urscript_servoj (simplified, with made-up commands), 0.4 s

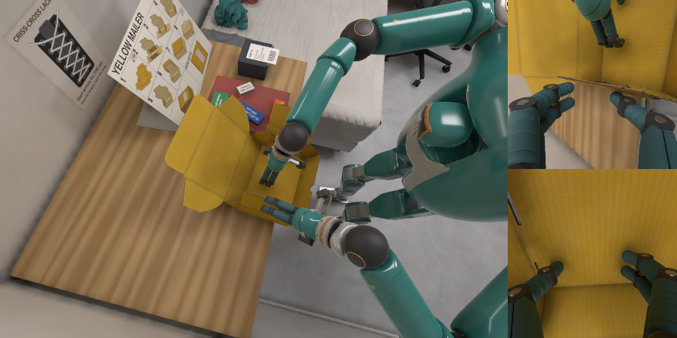R joints 92 18 -83 63 78 -74 -9, 541 37 20, 14 -1 -99, 25 97 2, 78, tips 0 -48 146, 12 47 147, -12 46 146. L joints 42 57 -21 117 57 -70 30, 535 200 155, 58 -37 -73, -72 19 -67, 47, tips 0 33 146, 12 -32 147, -12 -32 147. Torso joints 469. Base. Camera 615 307 741, -3 -35 -94, -100 -5 5
right: servoj([1.6012, 0.3104, -1.4408, 1.0958, 1.3592, -1.2946, -0.1639])
right: rq_move(98)
right: set_thumb([0.000, -0.048, 0.146])
right: set_index([0.012, 0.047, 0.147])
right: set_middle([-0.012, 0.046, 0.146])
left: servoj([0.7329, 0.9936, -0.3635, 2.0402, 1.0031, -1.2154, 0.5219])
left: rq_move(159)
left: set_thumb([0.000, 0.033, 0.146])
left: set_index([0.012, -0.032, 0.147])
left: set_middle([-0.012, -0.032, 0.147])
set_torso([0.469])
set_base([0.000, 0.000, 0.0000])

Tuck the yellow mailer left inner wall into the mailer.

right: servoj([1.5859, 0.3023, -1.4513, 1.0832, 1.3460, -1.2723, -0.1640])
right: rq_move(92)
right: set_thumb([0.000, -0.047, 0.146])
right: set_index([0.012, 0.055, 0.147])
right: set_middle([-0.012, 0.047, 0.146])
left: servoj([0.6426, 1.1291, -0.2339, 1.8833, 1.2340, -1.1159, 0.2591])
left: rq_move(157)
left: set_thumb([0.000, 0.034, 0.145])
set_torso([0.468])
set_base([0.000, 0.000, 0.0001])
